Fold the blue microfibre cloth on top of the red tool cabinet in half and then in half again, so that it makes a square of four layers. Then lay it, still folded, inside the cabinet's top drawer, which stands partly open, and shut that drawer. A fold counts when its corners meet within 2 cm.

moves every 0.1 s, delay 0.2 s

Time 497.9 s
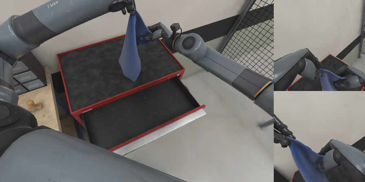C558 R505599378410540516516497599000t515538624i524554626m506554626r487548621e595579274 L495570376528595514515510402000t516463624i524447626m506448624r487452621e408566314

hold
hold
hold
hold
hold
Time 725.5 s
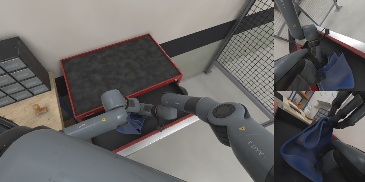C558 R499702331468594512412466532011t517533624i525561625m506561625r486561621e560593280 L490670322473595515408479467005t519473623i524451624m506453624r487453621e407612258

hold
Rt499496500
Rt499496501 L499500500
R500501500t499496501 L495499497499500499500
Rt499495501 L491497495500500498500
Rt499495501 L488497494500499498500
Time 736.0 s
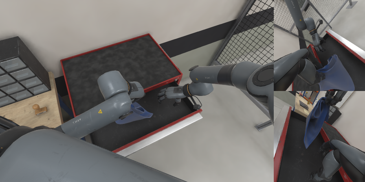C558 R543682343491600503404490524066t517505624i527588625m506588624r484588621e574565290 L493640323473595514414483451005t518473623i524451624m506451625r487453621e413615261

hold
hold
hold
hold
hold
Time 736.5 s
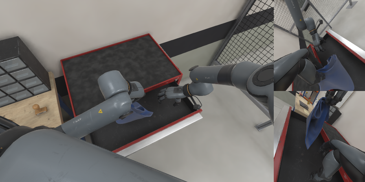C558 R543682343491600503404490524066t517505624i527588625m506588624r484588621e575565290 L493640323473595514414483452005t518473623i524451624m506451625r487453621e413615261

hold
hold
hold
hold
hold
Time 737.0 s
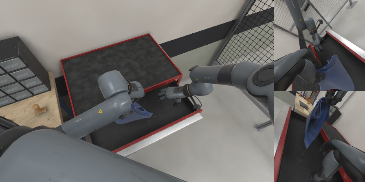C558 R543682343491600503404490524066t517505624i527588625m506588624r484588621e575565290 L493640323473595514414483452005t518473623i524451624m506451625r487453621e413615261

hold
hold
hold
hold
hold
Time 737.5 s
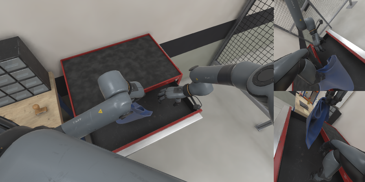C558 R543682343491600503404490524066t517505624i527588624m506588624r484588621e575565290 L493640323473595514414483452005t518473623i524451624m506451625r487453621e413615261

hold
hold
hold
hold
hold
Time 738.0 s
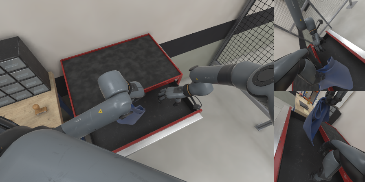C558 R543682343491600503404490524066t517505624i527588625m506588624r484588621e575565290 L493640323473595514414483452005t518473623i524451624m506451625r487453621e413615261

hold
hold
hold
hold
hold
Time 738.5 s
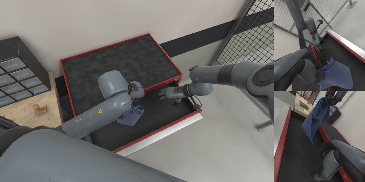C558 R543682343491600503404490524066t517505624i527588624m506588624r484588621e575565290 L493640323473595514414483452005t518473623i524451624m506451625r487453621e413615261

hold
hold
hold
hold
hold
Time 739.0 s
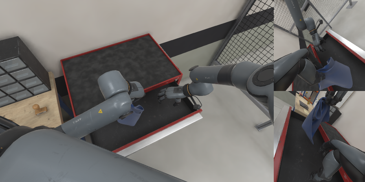C558 R543682343491600503404490524066t517505624i527588625m506588624r484588621e575565290 L493640323473595514414483452005t518473623i524451624m506451625r487453621e413615261

hold
hold
hold
hold
hold
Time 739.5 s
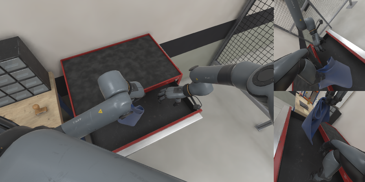C558 R543682343491600503404490524066t517505624i527588624m506588624r484588621e575565290 L493640323473595514414483452005t518473623i524451624m506451625r487453621e413615261

hold
hold
hold
hold
hold
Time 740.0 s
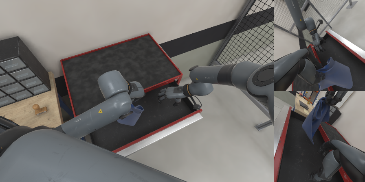C558 R543682343491600503404490524066t517505624i527588625m506588624r484588621e575565290 L493640323473595514414483452005t518473623i524451624m506451625r487453621e413615261

hold
hold
hold
hold
L498505498500503501500
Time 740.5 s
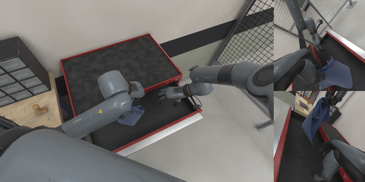C558 R543682343491600503404490524066t517505624i527588624m506588624r484588621e575565290 L493640323473595514414483452005t518473623i524451624m506451625r487453621e413615261

L496511496500507501500
L494514495500507500500
L492514495500504500500
L491514495500502500500
L491514495
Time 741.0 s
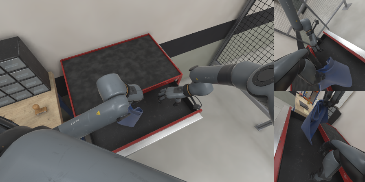C558 R543682343491600503404490524066t517505624i527588624m506588624r484588621e574565290 L492644322474595516411483458005t518473623i524451624m506451625r487453621e409614259

L490514495
L490514495
L490514495
L491514496
L493515497499500500500
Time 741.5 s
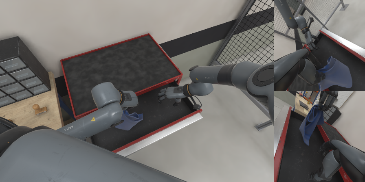C558 R543682343491600503404490524066t517505624i527588624m506588624r484588621e574565290 L487652320474595517410483459005t518473623i524451624m506451625r487453621e405610253

L496517498
L498517499499500501500
L500517500498500501500
L503516503498500502500
L505516505498500503500
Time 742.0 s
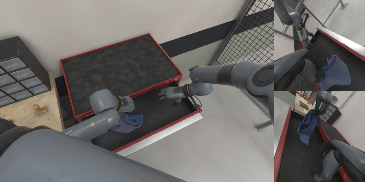C558 R543682343491600503404490524066t517505624i527588625m506588624r484588621e575565290 L483661318473595516410482460005t518473623i524451624m506451625r487453621e403609249

L507514505498500503500
L508511505498500502500
L507509505498500502500
L506508504498500502500
hold
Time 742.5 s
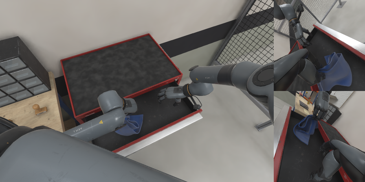C558 R543682343491600503404490524066t517505624i527588624m506588624r484588621e575565290 L486669320469594512411476460005t518473623i524451624m506452625r487453621e408613254

L501501501
hold
hold
hold
hold
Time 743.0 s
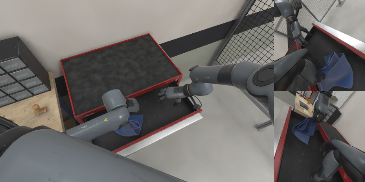C558 R543682343491600503404490524066t517505624i527588624m506588624r484588621e575565290 L487671322468594510412474461005t518473623i524451624m506452625r487453621e410614256

hold
hold
hold
hold
hold
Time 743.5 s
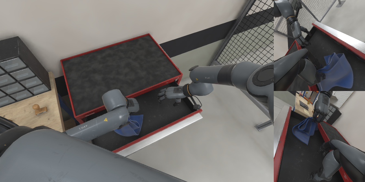C558 R543682343491600503404490524066t517505624i527588624m506588624r484588621e575565290 L487671322468594510412474460005t518473623i524451624m506452625r487453621e410614256

R506499500500500501500t500501500i500498500m500499500r500499500 L503504502499500502500
R512499500500499501500t500505500i499494500m500495500r500495500 L507508505498499503500
R515499500500499501500 L510510506497499503500
R516499500500499502500i500495500m500495500r500495500 L511510506497499503500
R515498500500498502500t500499500i500499500m500500501 L510510506498499503500
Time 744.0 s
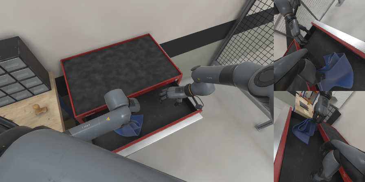C558 R545681343490599503403490524063t517507624i527586625m506587624r484586621e576566289 L489673323466594509413472460005t518473623i524451624m506452625r487453621e412615258

R514498500t500507500i500496500m500498500 L509509506498499503500
R514498500501499501500t500501500i500499500 L508510505497499504500
R514498500501499502500t500504500i500497500 L508511505497499504500
R514499500t500499500i500501500m500499500 L508511505497500504500
R515499500500499501500 L508511505497500504500
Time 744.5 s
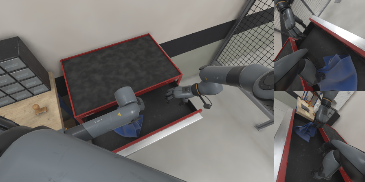C558 R553680343487599503403487521052t517513624i527580625m506582624r484582621e579567288 L494678326460592503416464460005t518473623i524451624m506452625r487453621e420619265

R514498500500498501500 L508511505497499504500
R514498500500498501500 L507511505497499504500
R513499500500499502500 L507511504497499504500
R513499500 L506510504497499504500
R511499500500499501500 L506508504498499503500
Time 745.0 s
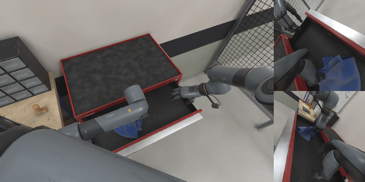C558 R561680343485599503403484519052t517512624i527580625m506581624r484582621e581570286 L497684329453588497419456461005t518473623i524452624m506452625r487453621e428620271

R509499499 L505507503499499502500
R504499499 L503504501499500501500
R501499500
L499500500500500500500
hold
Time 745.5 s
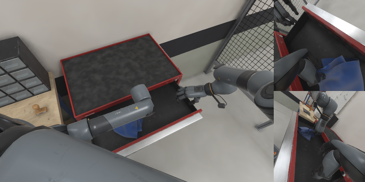C558 R566679343483598503403482518052t517512624i527580625m506581624r484582621e582573284 L500688330449585493422450462005t518473623i524452624m506452625r487453621e434621275

R500500500
hold
L499496499500501500500
L495490497501504499500
L492486495502505497500
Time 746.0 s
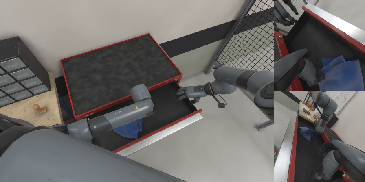C558 R566679343483598503403483518052t517512624i527580625m506581624r484582621e582573285 L500688330449586493422450462005t518473623i524452624m506452625r487453621e434621275

L491485494502505497500
L491486494501506497500
L491486494501507497500
L491487494501508498500
L490488494501509498500
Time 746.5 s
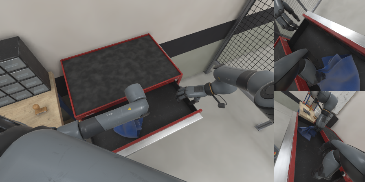C558 R566679343483598503403483518052t517512624i527580625m506581624r484582621e582573285 L496682328452588500417455468005t518473623i524452624m506452625r487453621e427620272

L490488494501509497500
L490488493501509497500
L490491494501509498500
L491495496501510499500
L493499497501510499500
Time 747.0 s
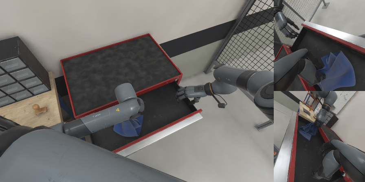C558 R566679343483598503403483518052t517512624i527580625m506581624r484582621e582573284 L491675325458590510410461481005t519473623i524451624m506452625r487453621e416616268

L495504498500510499500
L497505499499507500500
L499502500
L499500500500501500500
hold
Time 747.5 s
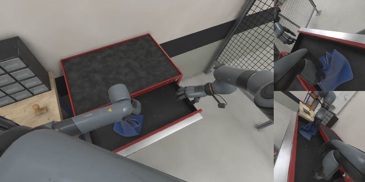C558 R566679343483598503403483518052t517512624i527580625m506581624r484582621e582573284 L488675324462591518407462496004t519473623i524451624m506452625r487453621e411613269

L500500500
hold
hold
hold
L500492496501497497500
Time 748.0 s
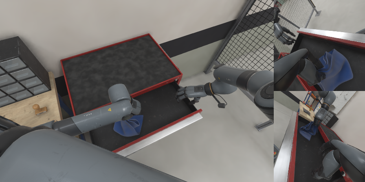C558 R566679343483598503403483518052t517512624i527580625m506581624r484582621e582573285 L488675324462591518407462497004t519473623i524451624m506452625r487453621e410612269

L501484493503494494500e494499481
L501481492504493492500
L502481493503493493500
L502480495503494494500
L503479498503495495500
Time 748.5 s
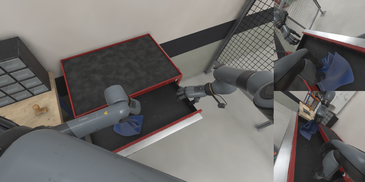C558 R566679343483598503403483518052t517512624i527580625m506581624r484582621e582574284 L489670321468593519405470489004t519472623i524451624m506452625r487453621e408612262

L503479498502496496500
L504478498502496497500
L505478500502497498500
L507479501501498498500
L509480504501498498500
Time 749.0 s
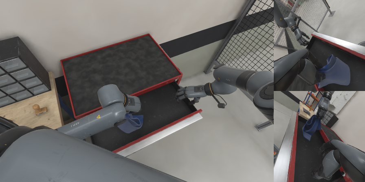C558 R566679343483598503403483518052t517512624i527580625m506581624r484582621e582574284 L490659320475595520405479478005t518472623i524451624m506452625r487453621e406611257

L509481505
L509482505500499500500
L509483505500499500500
L508485504
L506487503500499499500
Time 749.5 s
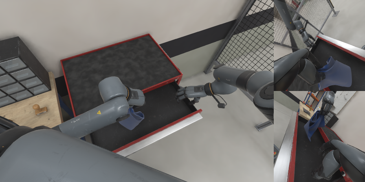C558 R566679343483598503403483518052t517512624i527580625m506581624r484582621e582573284 L495648322476595521405482475005t518472623i524451624m506452625r487453621e409613261

L505489503
L505491502
hold
hold
L500500500
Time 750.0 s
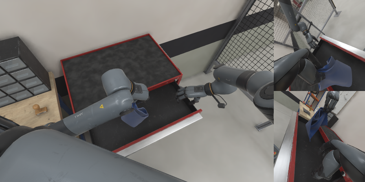C558 R566679343483598503403483518052t517512624i527580625m506581624r484582621e582573285 L498641323477595521405483474005t518472623i524451624m506452625r487453621e413615265

hold
hold
hold
hold
hold
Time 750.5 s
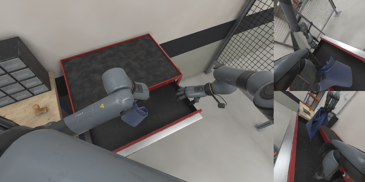C558 R566679343483598503403483518052t517512624i527580625m506581624r484582621e582573284 L498641324477595521405483474005t518472623i524451624m506452625r487453621e413615266

hold
hold
hold
hold
hold
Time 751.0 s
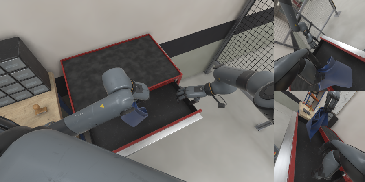C558 R566679343483598503403483518052t517512624i527580625m506581624r484582621e582574284 L498641324477595521405483474005t518472623i524451624m506452625r487453621e413615266

hold
hold
hold
hold
hold
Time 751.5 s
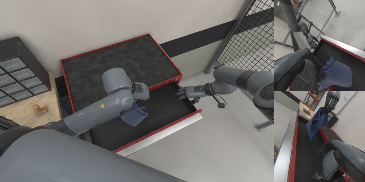C558 R566679343483598503403483518052t517512624i527580625m506581624r484582621e582573284 L498641324477595521405483474005t518472623i524451624m506452625r487453621e413615266

hold
hold
hold
L499500500
L497504501500503500500
L495508501500506500500
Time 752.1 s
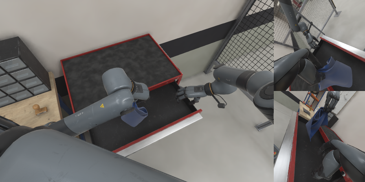C558 R566679343483598503403483518052t517512624i527580625m506581624r484582621e582573284 L498641324477595521405483474005t518472623i524451624m506452625r487453621e413615266

L493511499500505500500
L492512497
L491512494
L491511493
L491511493
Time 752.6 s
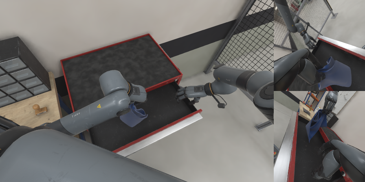C558 R566679343483598503403483518052t517512624i527580625m506581624r484582621e582573284 L496646323478595522404483479004t518472623i524451625m506452625r487453621e409613263

L491511493
L491511493e494497486
L491511493e495498486
L492512494
L493513495
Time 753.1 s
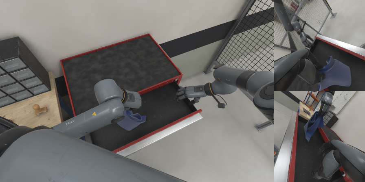C558 R566679343483598503403483518052t517512624i527580625m506581624r484582621e582573284 L491652320478595522404483479004t518472623i524451625m506452625r487453621e405611257

L495514495500499500500
L497515496
L500515498499499500500
L502515500499499501500
L504514502499499501500
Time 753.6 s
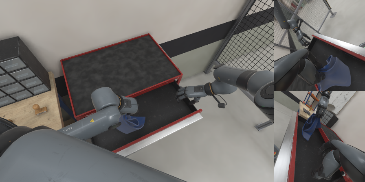C558 R566679343483598503403483518052t517512624i527580625m506581624r484582621e582573285 L487659317478595522404483478004t518472623i524451625m506452625r487453621e403609251

L505512503499499502500
L505510503
L504507503500499501500
L502504501
hold
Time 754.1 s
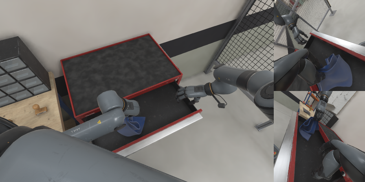C558 R566679343483598503403483518052t517512624i527580625m506581624r484582621e582573284 L489666318475595519405480477004t518472623i524451624m506452625r487453621e407612253

hold
L500500500
hold
hold
hold
hold
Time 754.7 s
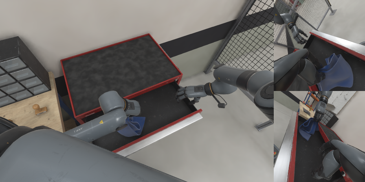C558 R566679343483598503403483518052t517512624i527580625m506581624r484582621e582573284 L490667319475595519405479476005t518472623i524451624m506452625r487453621e408613253

L502506501498500502500
L504512502497500503500
L506514503497500504500
L505514504497500504500
L505513504497500504500
L505513503497500504500
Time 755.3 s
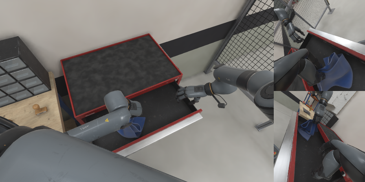C558 R566679343483598503403483518052t517512624i527580625m506581624r484582621e582573285 L491672319470594515406474477004t518472623i524451624m506452625r487453621e411615256

L505514503497499505500
L507513504498499506500
L507513504498499506500
L507513505497499505500
L507513505497499505500
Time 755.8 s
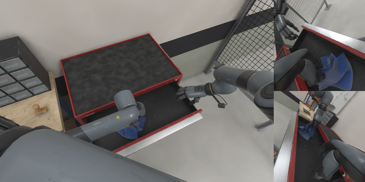C558 R566679343483598503403483518052t517512624i527580625m506581624r484582621e582573285 L494680321461592510410464477004t518472623i524451624m506452625r487453621e418618262

L509512505497499506500
L509510506497499506500
L510509507498499505500
L511509506498499504500
L511509506498499504500
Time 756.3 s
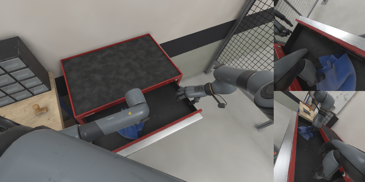C558 R566679343483598503403483518052t517512624i527580625m506581624r484582621e582573285 L498686324451587504414453478004t518473623i524451624m506452625r487453621e427620269

L511508506498498504500
L511507506498498504500
L509506506498499504500
L507505504499500503500
L504503502
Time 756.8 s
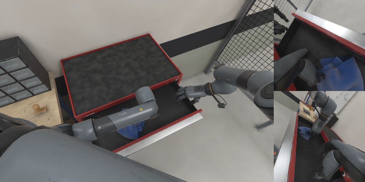C558 R566679343483598503403483518052t517512624i527580625m506581624r484582621e582573285 L504691328445583499419446477004t518473623i524452624m506453625r487453621e438621275

L501500501500500500500
hold
hold
L496494497500500499500
L492488495501501498500
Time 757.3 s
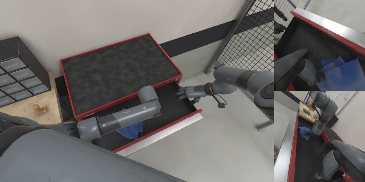C558 R566679343483598503403483518052t517512624i527580625m506581624r484582621e582573285 L505692329443582498420444478004t518473623i524452624m506453625r487453621e441621277

L490486494502501498500
L490486494502501498500
L491486494501501498500
L491486494501502498500
L491486492501503498500
